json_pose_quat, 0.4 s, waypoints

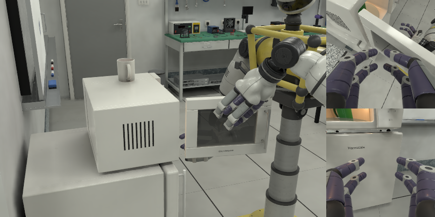R 551 -143 738, 95 -28 -14, -28 -96 0, 109, tips 29 -67 235, 29 67 235, -29 67 235, -29 -67 235. L 594 279 1066, 22 -55 -81, -93 -37 0, 20, tips 29 23 235, 29 -23 235, -29 -23 235, -29 23 235. Camera 1284 1263 1540, -37 -86 -35, -92 40 -1
{"right": {"position": [0.551, -0.143, 0.738], "rotation": [0.093, 0.747, -0.107, 0.649], "gripper": 0.109, "thumb": [0.029, -0.067, 0.235], "index": [0.029, 0.067, 0.235], "middle": [-0.029, 0.067, 0.235], "ring": [-0.029, -0.067, 0.235]}, "left": {"position": [0.594, 0.279, 1.066], "rotation": [0.174, 0.787, -0.532, 0.258], "gripper": 0.020, "thumb": [0.029, 0.023, 0.235], "index": [0.029, -0.023, 0.235], "middle": [-0.029, -0.023, 0.235], "ring": [-0.029, 0.023, 0.235]}}

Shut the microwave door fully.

{"right": {"position": [0.549, -0.146, 0.732], "rotation": [0.093, 0.748, -0.106, 0.648], "middle": [-0.029, 0.068, 0.235]}, "left": {"position": [0.576, 0.238, 1.065], "rotation": [0.162, 0.808, -0.502, 0.262]}}
